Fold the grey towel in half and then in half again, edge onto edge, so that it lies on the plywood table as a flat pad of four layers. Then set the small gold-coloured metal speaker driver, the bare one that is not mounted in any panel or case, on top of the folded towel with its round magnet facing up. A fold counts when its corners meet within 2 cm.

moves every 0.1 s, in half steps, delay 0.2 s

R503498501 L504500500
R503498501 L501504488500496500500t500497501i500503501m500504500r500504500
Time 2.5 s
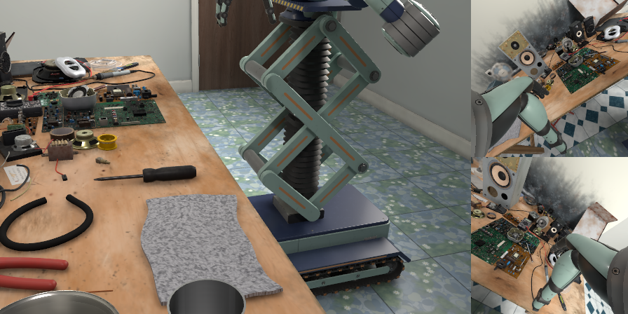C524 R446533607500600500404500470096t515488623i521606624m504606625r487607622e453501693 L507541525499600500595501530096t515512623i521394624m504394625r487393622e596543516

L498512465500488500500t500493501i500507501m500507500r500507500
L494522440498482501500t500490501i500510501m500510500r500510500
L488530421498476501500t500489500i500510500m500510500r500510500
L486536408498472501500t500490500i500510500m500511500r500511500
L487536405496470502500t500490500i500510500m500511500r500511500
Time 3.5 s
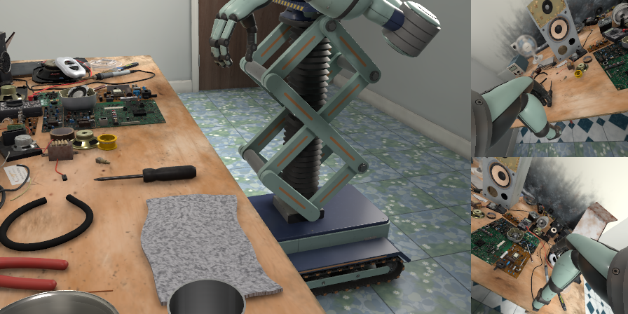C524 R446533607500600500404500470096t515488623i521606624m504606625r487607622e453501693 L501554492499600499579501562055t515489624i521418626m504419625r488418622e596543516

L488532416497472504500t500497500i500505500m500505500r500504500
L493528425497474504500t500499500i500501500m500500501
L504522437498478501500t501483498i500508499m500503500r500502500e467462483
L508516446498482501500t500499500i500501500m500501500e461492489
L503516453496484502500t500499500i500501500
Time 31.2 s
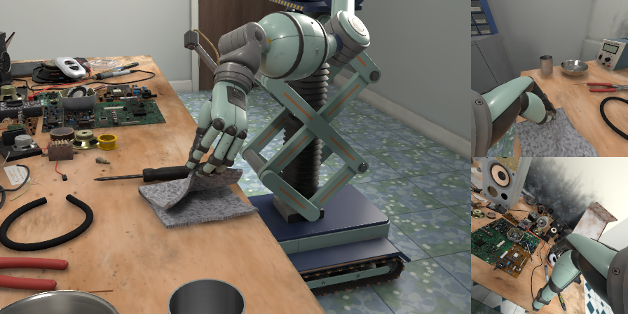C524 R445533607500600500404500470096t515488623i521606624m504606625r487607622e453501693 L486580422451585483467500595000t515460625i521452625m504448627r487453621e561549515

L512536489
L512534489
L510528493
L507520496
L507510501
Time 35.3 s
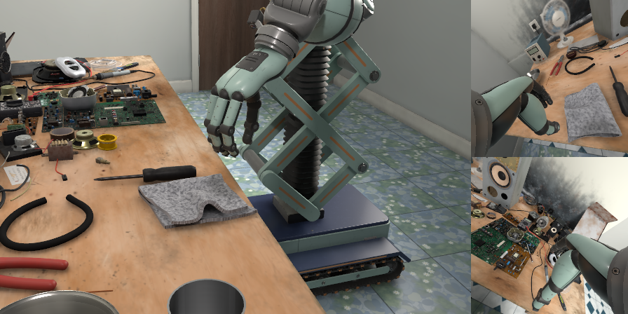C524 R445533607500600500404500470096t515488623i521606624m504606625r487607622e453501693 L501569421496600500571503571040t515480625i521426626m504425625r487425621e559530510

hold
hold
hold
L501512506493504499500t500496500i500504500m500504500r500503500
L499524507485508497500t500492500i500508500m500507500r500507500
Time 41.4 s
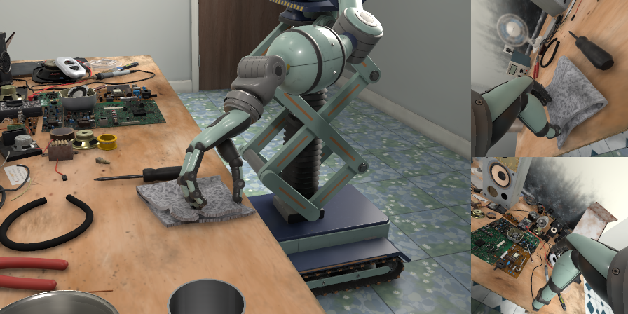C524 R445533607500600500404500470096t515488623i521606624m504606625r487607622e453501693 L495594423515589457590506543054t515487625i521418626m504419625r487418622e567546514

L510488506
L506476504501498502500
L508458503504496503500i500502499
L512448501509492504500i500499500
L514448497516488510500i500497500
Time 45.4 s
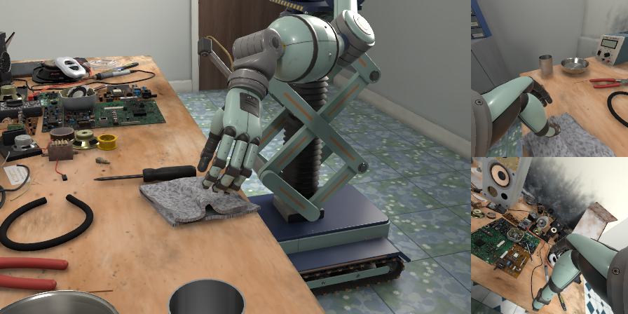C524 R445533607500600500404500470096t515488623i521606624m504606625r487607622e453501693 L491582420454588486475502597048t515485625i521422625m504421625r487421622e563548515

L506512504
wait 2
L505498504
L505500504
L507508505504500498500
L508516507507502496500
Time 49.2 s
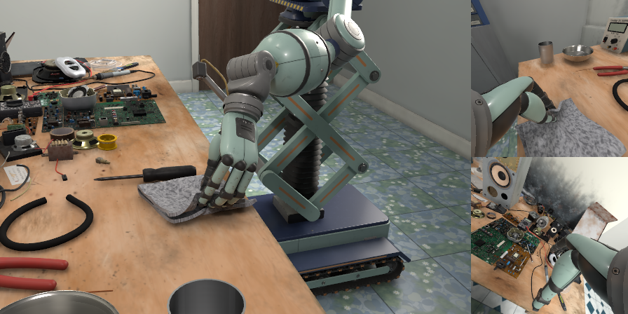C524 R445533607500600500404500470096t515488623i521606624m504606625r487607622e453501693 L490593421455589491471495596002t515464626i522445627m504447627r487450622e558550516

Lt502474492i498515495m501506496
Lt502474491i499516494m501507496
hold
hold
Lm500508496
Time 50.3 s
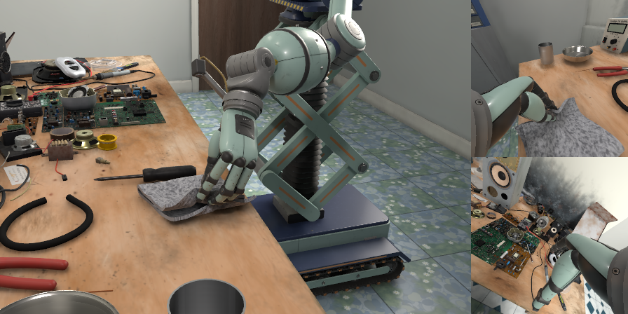C524 R446533607500600500404500470096t515488623i521606624m504606625r487607622e453501693 L490591422456590491471496596000t514462626i524447627m503448627r487452622e559550516

L503474510498498492500
L504476507499498494500
L501482506500500496500
L503488505
hold
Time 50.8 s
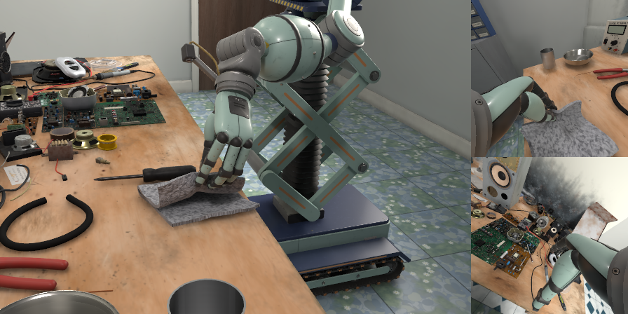C524 R446533607500600500404500470096t515488623i521606624m504606625r487607622e453501693 L490585423463592489469499595000t514462626i524447627m503448627r487453622e558548516

hold
hold
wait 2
L507504505498494496500
L508508507496490493500
L506512508496490493500
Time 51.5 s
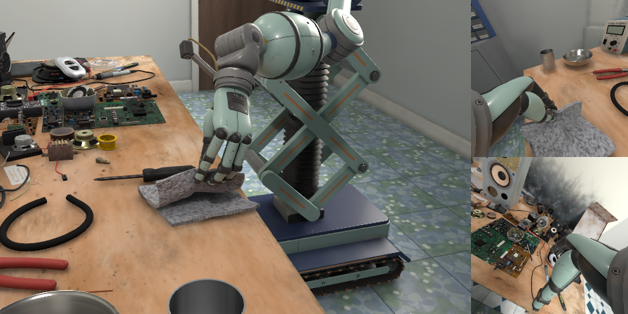C524 R445533607500600500404500470096t515488623i521606624m504606625r487607622e453501693 L490584423464593489470500595000t514462626i524447627m503448627r487453622e557548515

L508516507496490493500
L509520504498490492500
L507520501498492492500
L507514501499494494500
L505510504500496496500
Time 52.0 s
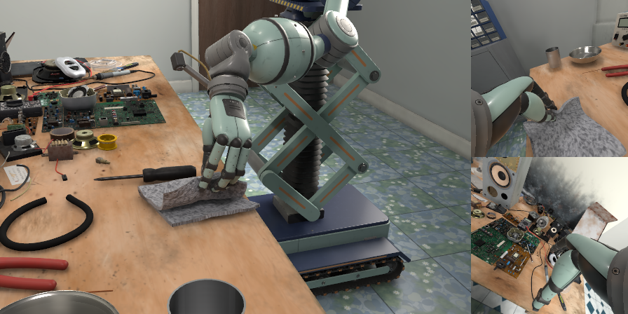C524 R445533607500600500404500470096t515488623i521606624m504606625r487607622e453501693 L491588424471594484462505592000t514462626i524447627m503447627r487453622e554549517

hold
L506500504499500498500
hold
hold
L501486511
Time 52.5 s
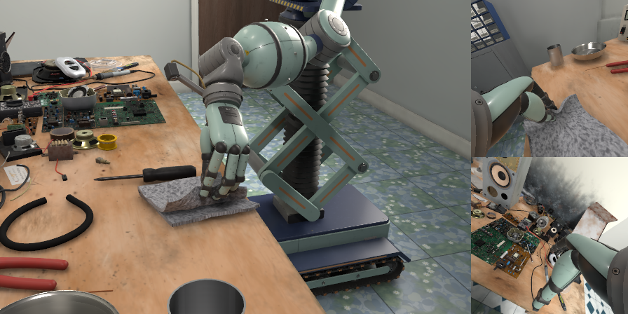C524 R445533607500600500404500470096t515488623i521606624m504606625r487607622e453501693 L491591423476595482459507591000t514462626i524447627m503447627r487453622e551548517

L497472515499500503500
L495460521
L493456526
L491460530
L489466531e482492500
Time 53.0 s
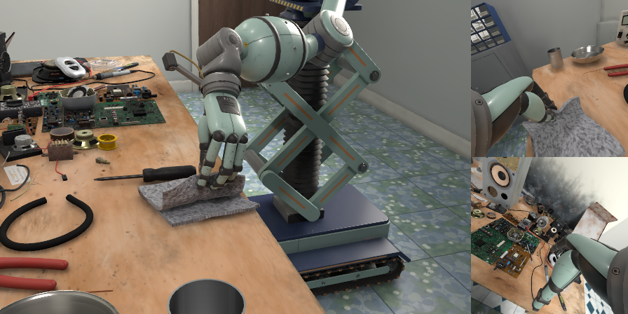C524 R445533607500600500404500470096t515488623i521606624m504606625r487607622e453501693 L490587424476595482459507591000t514462626i524447627m503447627r487453622e552549517

L492476524
L498486514
L505506502
L511522487
L514532484
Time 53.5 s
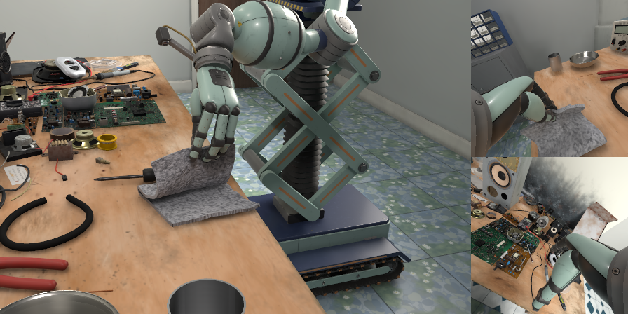C524 R445533607500600500404500470096t515488623i521606624m504606625r487607622e453501693 L487578431476595482459507591000t514462626i524447627m503447627r487453622e554548516

L515532486
L512534489
L510532493
L510528497
L509520500
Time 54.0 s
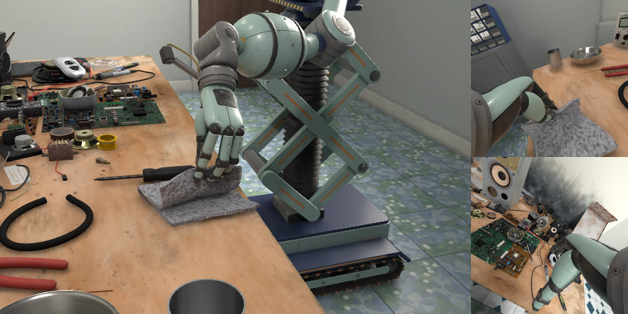C524 R446533607500600500404500470096t515488623i521606624m504606625r487607622e453501693 L489586427476595482459507591000t514462626i524447627m503447627r487453622e553549517

L506510504
L506502504
hold
hold
hold
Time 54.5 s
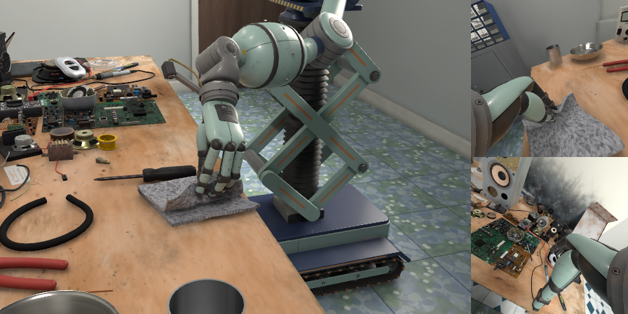C524 R446533607500600500404500470096t515488623i521606624m504606625r487607622e453501693 L489591426476595482459507591000t514462626i524447627m503447627r487453622e552550518

L503494505501502502500
L501488506503502501500
L502482508504502500500
L502480508504502503500
L502482508504502503500
L502486508503502501500
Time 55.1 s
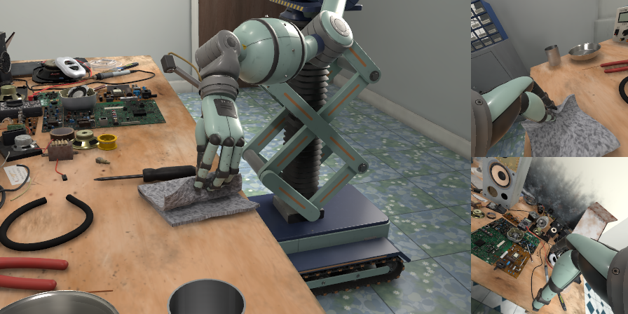C524 R445533607500600500404500470096t515488623i521606624m504606625r487607622e453501693 L489588426475595484461505592000t514462626i524447627m503447627r487453622e552549517

hold
hold
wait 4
Lt502481493i496510496m501504497r500497500
Lt501499498i497495500m500491499r499485501
Lt501519499i499478501m501480500r498472501
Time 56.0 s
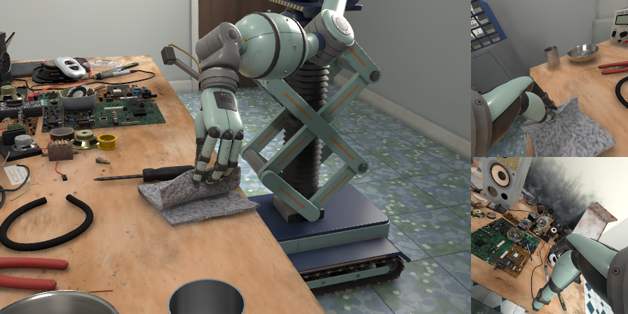C524 R446533607500600500404500470096t515488623i521606624m504606625r487607622e453501693 L488586427474596486462503592000t514462626i524447626m503447627r487453622e553548517

Lt502524499i499478500m500476500r499474500
Lt501523499i499483498m501482499r502484499
Lt500511499i499491498r502493499
Lr501497499
hold
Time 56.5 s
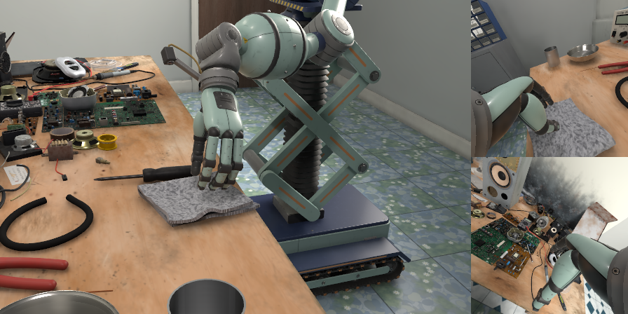C524 R445533607500600500404500470096t515488623i521606624m504606625r487607622e453501693 L488586427474596486462503592043t515482625i521425626m504423626r486423622e553548517

hold
Lt500499500
hold
L507498501
L512496492
L519492479
L520480474
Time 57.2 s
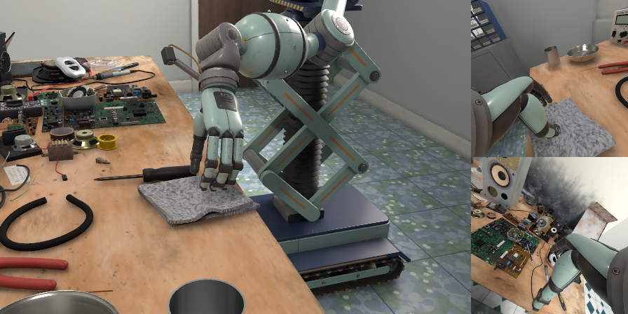C524 R445533607500600500404500470096t515488623i521606624m504606625r487607622e453501693 L488586427474596486462503592050t515486624i521421625m504420625r487420621e553548517

L520464474
L517464485501510497500
L514476497499524494500
L513486504498532492500
L514488506500534491500
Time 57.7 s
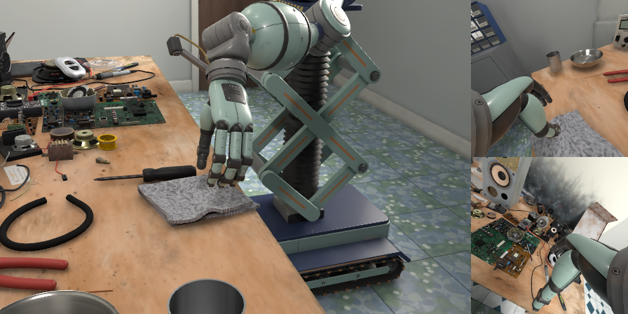C524 R445533607500600500404500470096t515488623i521606624m504606625r487607622e453501693 L492580420475596487465503594050t515486624i521421625m504420625r487420621e550542515

L514488506501534493500
L514488506501534493500
L514488506500534491500
L514488506500534491500
L514488506501534493500
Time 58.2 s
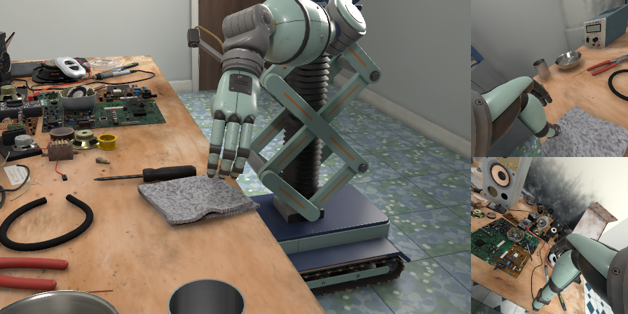C524 R445533607500600500404500470096t515488623i521606624m504606625r487607622e453501693 L494577420480598493496506600050t515486624i521421625m504420625r487420621e558542513

L513488507501534493500
L513488507500532491500
L513488507500532491500
L514488509501534493500
L514488509501534493500
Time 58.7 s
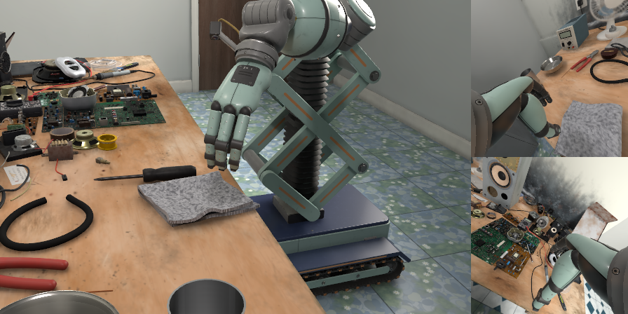C524 R446533607500600500404500470096t515488623i521606624m504606625r487607622e453501693 L497574421487599498529506596050t515486624i521421625m504420625r487420621e561539511

L514488509500534491500
L514488509500534491500
L514488509500534491500
L514488511500534491500
L515488512499528494500
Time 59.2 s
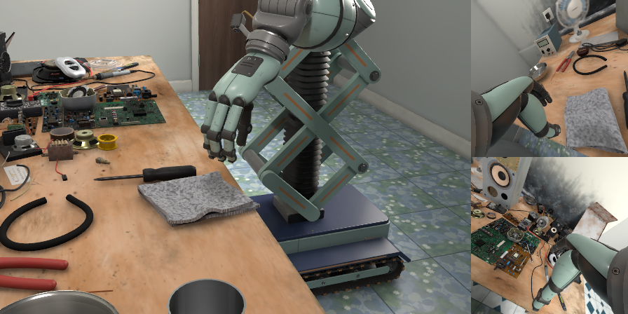C524 R446533607500600500404500470096t515488623i521606624m504606625r487607622e453501693 L499570422495600501558502581050t515486624i521421625m504420625r487420621e560534510

L515488512501516497500
L514492511
hold
hold
hold
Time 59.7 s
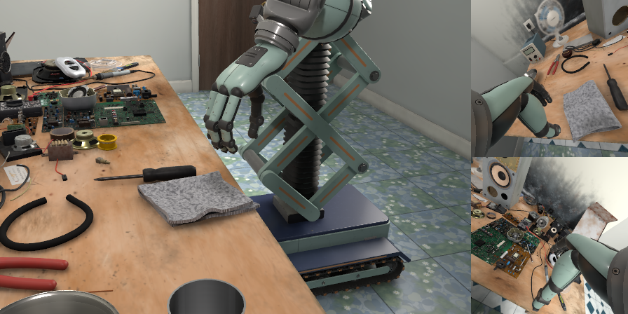C524 R446533607500600500404500470096t515488623i521606624m504606625r487607622e453501693 L502568422500600501574499568050t515486624i521421625m504420625r487420621e559530510

hold
L505510513496504506500t500503500i500498500m500498500r500497500
L507518521492508511500t500506500i500494500m500495500r500494500
L508526525490512516500t500509500i500491500m500492500r500491500
L506526529489512519500
L503528532490514521500
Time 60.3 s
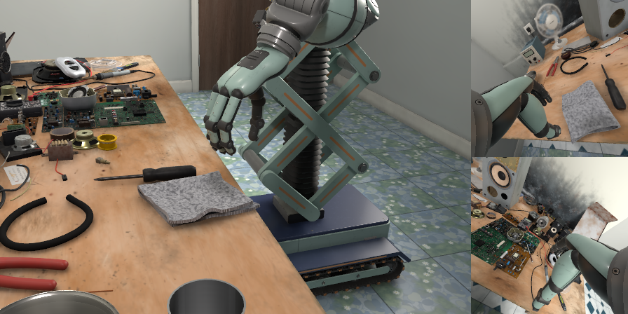C524 R445533607500600500404500470096t515488623i521606624m504606625r487607622e453501693 L502569424496600498576504565055t515488624i521418625m504418625r487417622e564535510

L504532534489516522500e527556522
L504538534486518525500
L505540536486518525500
L505538536488518524500
L502538535488518524500
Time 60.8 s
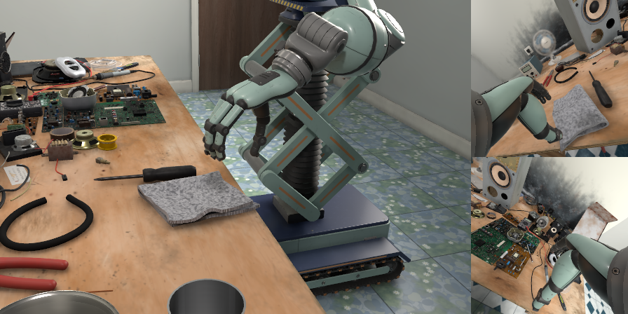C524 R445533607500600500404500470096t515488623i521606624m504606625r487607622e453501693 L501576430478597489581524554068t515495624i521411625m504412625r487411621e580549515

L500538536486520525500
L500538536486520525500
L501542533488518524500
L502550530487516523500
L502554526489514519500
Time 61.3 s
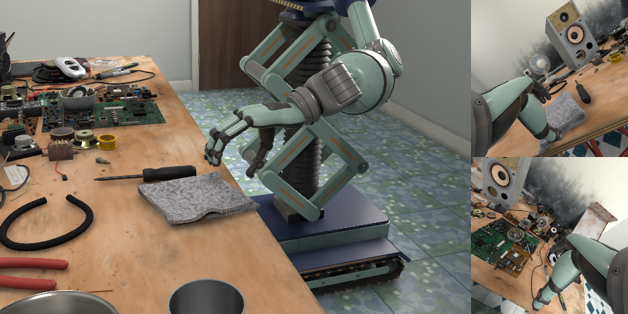C524 R445533607500600500404500470096t515488623i521606624m504606625r487607622e453501693 L500587440451585483579552532068t515495624i521411625m504412625r487411621e583566525

L500552518494508510500
L500542509497504504500
L502532504
L503522501
hold
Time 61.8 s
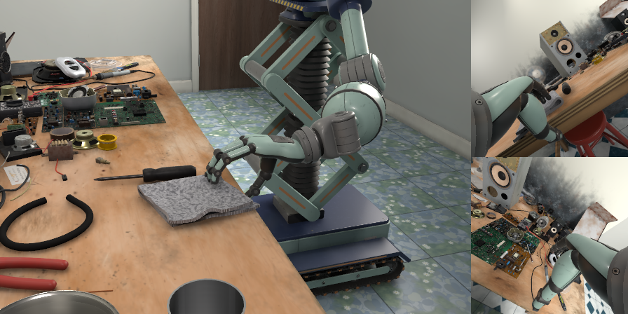C524 R445533607500600500404500470096t515488623i521606624m504606625r487607622e453501693 L500600445438576482574565520068t515495624i521411625m504412625r487411621e577573531

hold
L501506502i500502500
Lm499501501
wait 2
L501504502i500503500
hold
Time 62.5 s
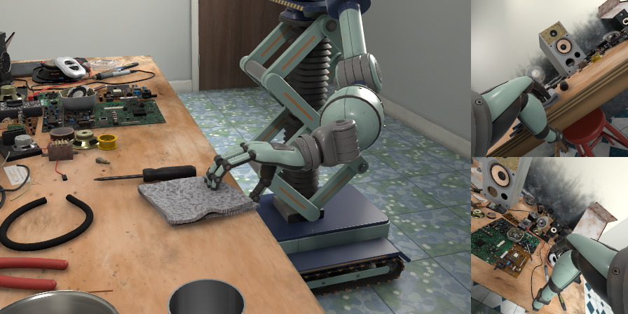C524 R446533607500600500404500470096t515488623i521606624m504606625r487607622e453501693 L500602445437576482573565520070t515495624i521410625m504410625r487411621e576573531

hold
L504502503i500503501
hold
Lm500502500
Li500504500
L501504502
hold
L504502503t500496500i500503500m500503500r500503500
L506502504t500494500i500505500m500505500r500505500
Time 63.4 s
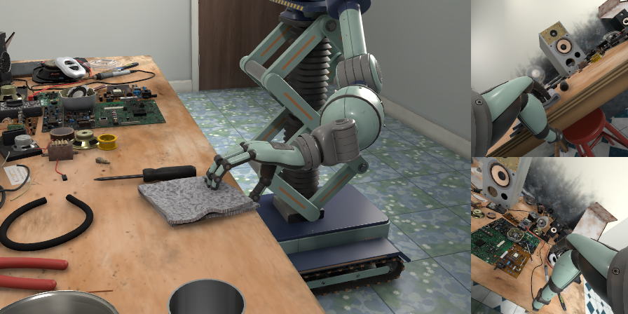C524 R446533607500600500404500470096t515488623i521606624m504606625r487607622e453501693 L500602445437576482573565520069t515495624i521411625m504411625r487411621e576574531

L506500504t500494500r500505500
L508498503t500495500i500505500m500505500r500505500
L508498503t500495500i500505500m500505500r500505500
L509498504t500496500i500505500m500505500r500505500
L509498504t500496500i500505500m500505500r500505500
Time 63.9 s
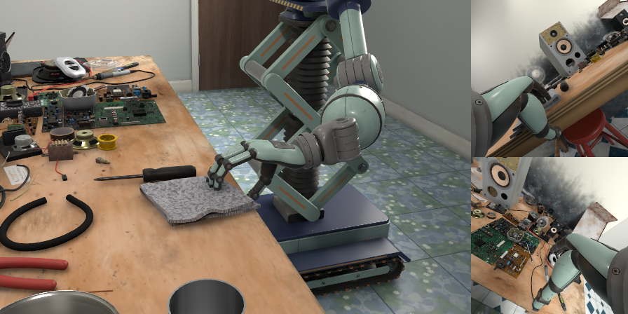C524 R445533607500600500404500470096t515488623i521606624m504606625r487607622e453501693 L500602445438576482573565520061t515489624i521413625m504413626r487416622e577574532

L508498503t500496500i500505500m500505499r500505500
L508498503i500505500m500505499r500505500
L508496503t500497500i500505500m500505500r500505500
L508496503t500497500i500505500m500505500r500505500
L508496503t500497500i500505500m500505500r500505500
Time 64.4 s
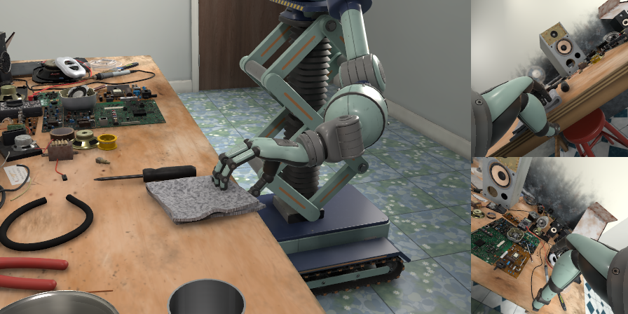C524 R446533607500600500404500470096t515488623i521606624m504606625r487607622e453501693 L501601445438576482573565520050t515483624i521418625m504418625r487422622e578574532

L507496505t500497500i500505500m500505500r500505500
L506496504t500497500i500505500m500505500r500506500
L506496504t500497500i500505500m500505500r500506500
L508496503t500497500i500505500m500505500r500506500
L508496503t500497500i500506500m500506500r500506499
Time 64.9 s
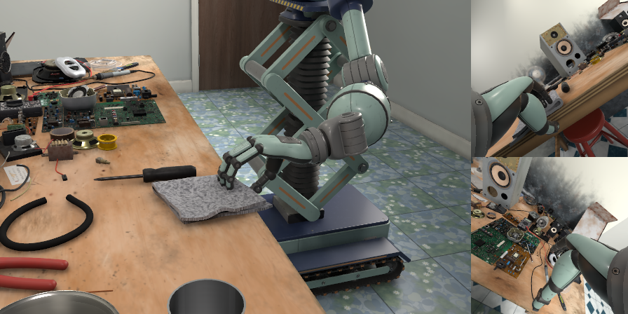C524 R446533607500600500404500470096t515488623i521606624m504606625r487607622e453501693 L503600446438576482574565520039t515479624i521424625m504424626r487429622e580574532

L506496504t500497500i500506500m500506500r501507499
L506496504t500497500i500506499m500506499r501506499
L506496504t500497500i500506499m500506499r500505500
L506496504t499496500i500506500m500506500r500505500
Lm500505500r500505500
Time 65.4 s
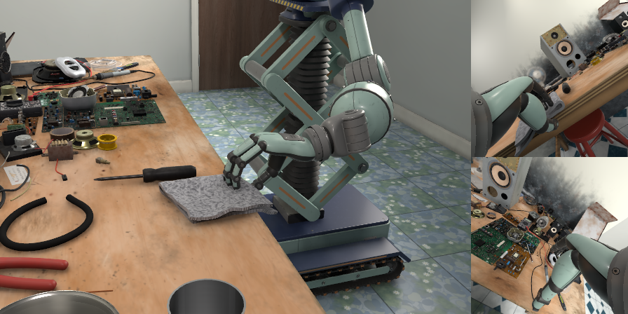C524 R446533607500600500404500470096t515488623i521606624m504606625r487607622e453501693 L504599446438576482574565520028t516474624i521431626m504432626r488437622e582574533

L505498502t500496500i500505500m500505500r500506500
L504500503t500496500i500507499m500506499r500506499
L504502503t500496500m500506499r500507499
Lt500496500i500506500m500506499r500507499
Lt500496500i500506500m500506500r500506499
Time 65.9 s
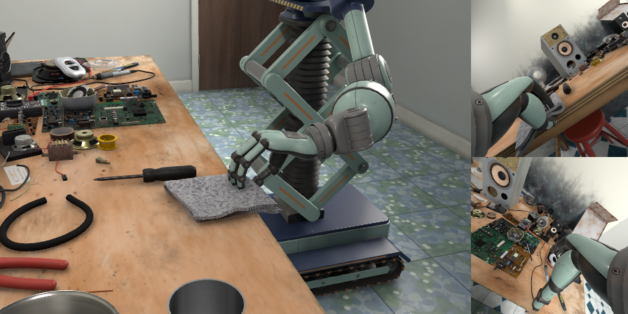C524 R445533607500600500404500470096t515488623i521606624m504606625r487607622e453501693 L505598446438576482574565520016t515469624i521438626m504438626r487443622e582575533

Lt500495500i500507499m500506499r501507499
Lt500495500i500509499m500507499r501502499
Lt500494500i500504499m500503499
hold
Lt501490497i500509497m501506497r500502499
